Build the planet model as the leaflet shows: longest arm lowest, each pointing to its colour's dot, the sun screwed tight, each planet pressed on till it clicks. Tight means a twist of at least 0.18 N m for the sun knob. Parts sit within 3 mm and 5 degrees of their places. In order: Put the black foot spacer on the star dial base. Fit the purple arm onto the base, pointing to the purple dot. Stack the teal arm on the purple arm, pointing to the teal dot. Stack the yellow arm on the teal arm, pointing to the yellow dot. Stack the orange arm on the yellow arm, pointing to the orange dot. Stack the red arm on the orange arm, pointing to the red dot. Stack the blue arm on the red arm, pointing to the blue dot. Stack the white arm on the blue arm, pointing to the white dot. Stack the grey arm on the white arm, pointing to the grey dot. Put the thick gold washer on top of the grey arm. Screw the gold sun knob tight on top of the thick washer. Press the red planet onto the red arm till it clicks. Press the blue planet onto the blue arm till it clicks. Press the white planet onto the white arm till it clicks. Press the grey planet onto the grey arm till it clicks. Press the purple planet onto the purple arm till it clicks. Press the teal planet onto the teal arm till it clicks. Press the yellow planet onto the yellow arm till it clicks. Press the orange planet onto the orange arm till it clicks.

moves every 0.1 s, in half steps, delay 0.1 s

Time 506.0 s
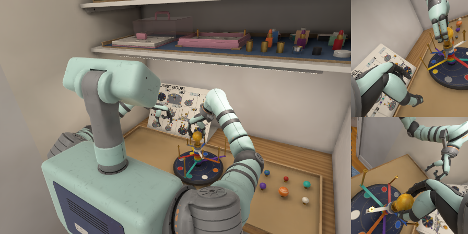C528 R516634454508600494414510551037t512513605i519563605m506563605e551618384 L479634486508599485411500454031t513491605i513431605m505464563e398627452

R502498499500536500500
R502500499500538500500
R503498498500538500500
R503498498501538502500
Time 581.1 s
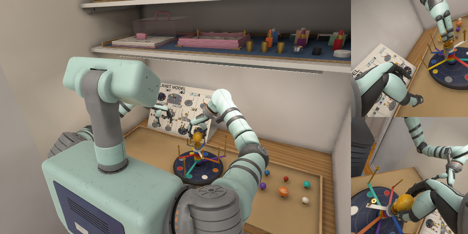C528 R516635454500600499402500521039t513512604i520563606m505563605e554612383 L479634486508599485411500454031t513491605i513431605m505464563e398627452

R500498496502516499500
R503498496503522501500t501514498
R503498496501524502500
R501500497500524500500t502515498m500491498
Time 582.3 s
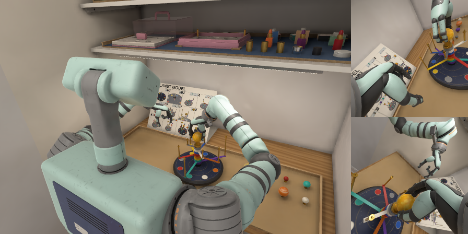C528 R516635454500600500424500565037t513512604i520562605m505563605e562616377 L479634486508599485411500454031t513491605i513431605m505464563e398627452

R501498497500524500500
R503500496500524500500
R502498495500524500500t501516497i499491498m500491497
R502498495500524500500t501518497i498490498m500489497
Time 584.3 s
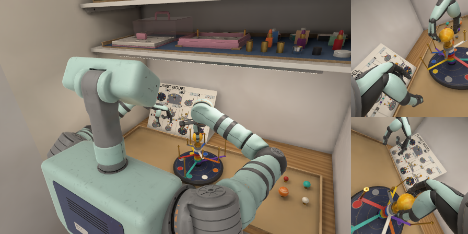C528 R517636454500600500504500600037t513513605i520563605m505564605e564610376 L479634486508599485411500454031t513491605i513431605m505464563e398627452

R502498495500522500500
R502498495499524498500
R502500495499524498500
R502498495500524500500
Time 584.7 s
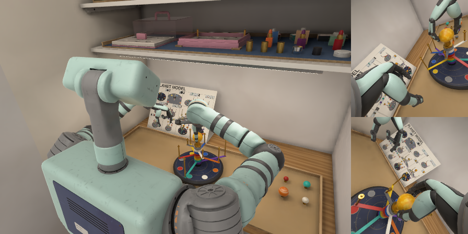C528 R517636454500600500521500598037t513513605i520563605m505564605e563608378 L479634486508599485411500454031t513491605i513431605m505464563e398627452

R502498495500524500500
R502500495500522500500
R502498495500522500500
R502498495499524498500
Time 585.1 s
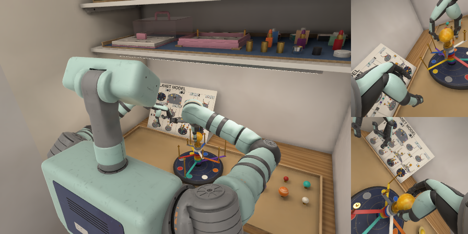C528 R517636454500600501539499592037t513513605i520563605m505563605e561606380 L479634486508599485411500454031t513491605i513431605m505464563e398627452

R502500495499524498500
R502498495500524500500
R502498495498524501500
R502500495498524501500t499518496
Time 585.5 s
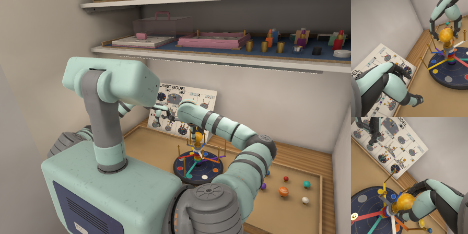C528 R517636454500600501555499584037t513513605i520563605m505563605e558603383 L479634486508599485411500454031t513491605i513431605m505464563e398627452

R501498493500524500500
R501498493499522498500
R502498495499522498500
R501498493500524500500
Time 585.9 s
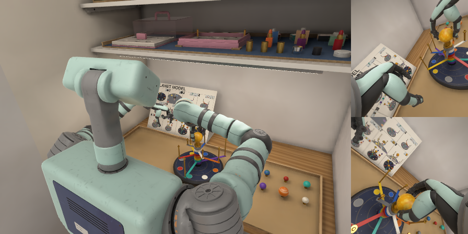C528 R517636454500600500569500572037t513513604i520563605m505563605e555599385 L479634486508599485411500454031t513491605i513431605m505464563e398627452

R501498493500524500500
R501498493498522501500
R501500493498518501500
R501498493500514500500
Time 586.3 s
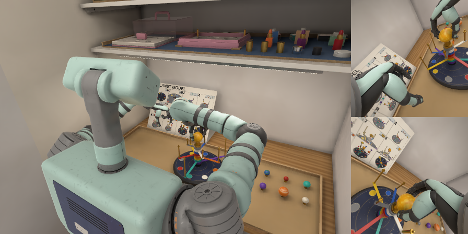C528 R517636454500600501581500559037t513513604i520563605m505563605e552595387 L479634486508599485411500454031t513491605i513431605m505464563e398627452

hold
hold
R502496495500500500500
hold
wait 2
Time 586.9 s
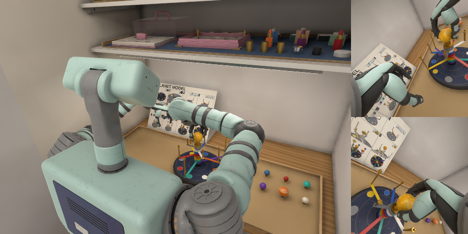C528 R517636454500600501584499554038t513512604i520563605m505563605e551594388 L479634486508599485411500454031t513491605i513431605m505464563e398627452

Rt499516498i499491498m500491498
Rt500507499i500496499m500496499
Rt500499500i500501500m500501500
Rt500499500
Rt500499500i499502500m500502500
Rt500498500i499502500m500502500
Rt500496500i500505500m500505500
Rt499491500i500512500m500509500
Rt499494500i500509500
Rt500497500
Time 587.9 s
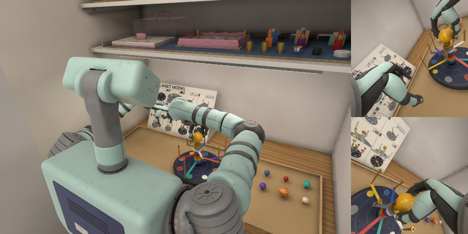C528 R517636454500600501584499554049t513507604i520569606m505569605e551594388 L479634486508599485411500454031t513491605i513431605m505464563e398627452

hold
R498496497500490500500
R497492495500478500500
R499494494500452500500
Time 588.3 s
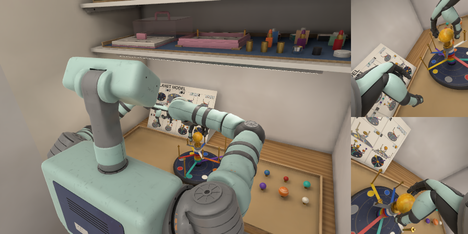C528 R517636454500600501583499556058t513504604i520575606m505574605e551594388 L479634486508599485411500454031t513491605i513431605m505464563e398627452

R499496494498426501500
R502498495500414500500
R503498496501410502500
R501498497501410502500
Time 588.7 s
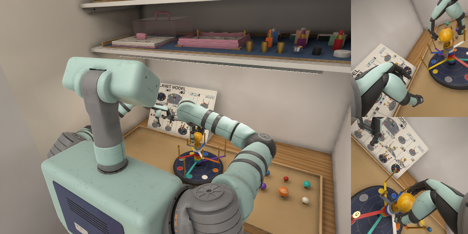C528 R516635453500600500545500589058t513504604i520575606m505574605e560604382 L479634486508599485411500454031t513491605i513431605m505464563e398627452

R499496498501410502500
R501498497500410500500
R501498497501410502500e503530489
R501498497501410502500e491526500
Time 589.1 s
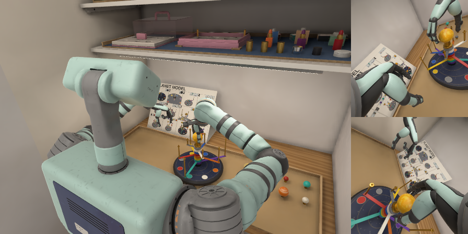C528 R516635454501600500478501598058t513504604i520575606m505574605e565612375 L479634486508599485411500454031t513491605i513431605m505464563e398627452

R501498497501410502500e480512513
R501496497501410502500e469500526
R499496498500410500500e459490537
R499498498500410500500
